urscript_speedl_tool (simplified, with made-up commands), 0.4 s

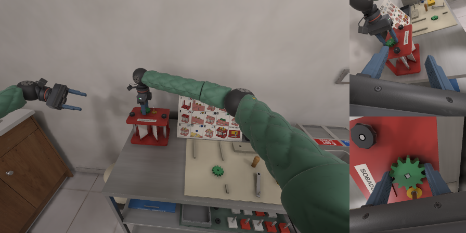R -175 503 760, 0 100 -1, 9 1 100, 57. L -447 366 623, 95 31 8, -11 55 -83, 65. Base. Camera 1564, 0 59 81, 100 -1 0

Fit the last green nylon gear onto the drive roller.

right: speedl(in_tool([0.001, 0.001, -0.014, 0.00, 0.00, 0.00]), a=5)
right: rq_move(96)
left: speedl(in_tool([0.000, 0.000, 0.000, 0.00, 0.00, 0.00]), a=5)
left: rq_move(104)
set_base([0.000, 0.000, 0.000])
